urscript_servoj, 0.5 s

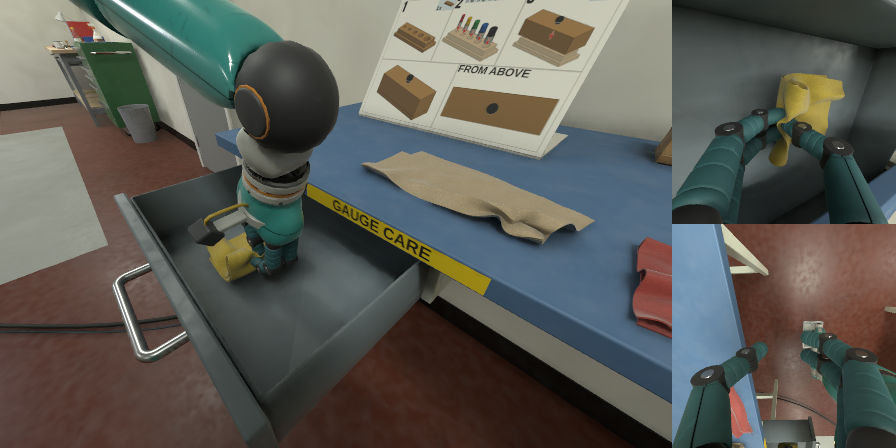R joints 62 124 -57 136 108 -69 -148, 273 -402 985, 1 0 -100, -100 0 -1, 36, tips 0 -27 146, 12 26 146, -12 26 147. L joints 63 71 -84 133 54 -96 -8, 287 337 783, 0 44 -90, 0 90 44, 0, tips 0 6 145, 12 -6 146, -12 -8 146. Torso joints 466. Base. Head 46 36. Camera 168 63 1031, 57 58 -58, 72 -70 0
servoj([1.0880, 2.1669, -0.9907, 2.3748, 1.8906, -1.2013, -2.5869]) # right
rq_move(182) # right
set_thumb([0.000, -0.027, 0.146]) # right
set_index([0.012, 0.026, 0.146]) # right
set_middle([-0.012, 0.026, 0.147]) # right
servoj([1.0959, 1.2456, -1.4610, 2.3192, 0.9495, -1.6747, -0.1381]) # left
rq_move(255) # left
set_thumb([0.000, 0.006, 0.145]) # left
set_index([0.012, -0.006, 0.146]) # left
set_middle([-0.012, -0.008, 0.146]) # left
set_torso([0.466])
set_base([0.000, 0.000, 0.0000])
set_head([0.8003, 0.6201])

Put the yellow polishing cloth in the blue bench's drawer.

servoj([1.0842, 2.1612, -0.9931, 2.3730, 1.8866, -1.2011, -2.5848]) # right
rq_move(181) # right
set_middle([-0.012, 0.027, 0.147]) # right
servoj([1.1197, 1.0801, -1.4475, 2.2947, 0.9881, -1.7103, -0.0353]) # left
set_thumb([0.000, -0.016, 0.132]) # left
set_index([0.012, 0.009, 0.138]) # left
set_middle([-0.012, 0.006, 0.139]) # left
set_torso([0.467])
set_head([0.7977, 0.6197])
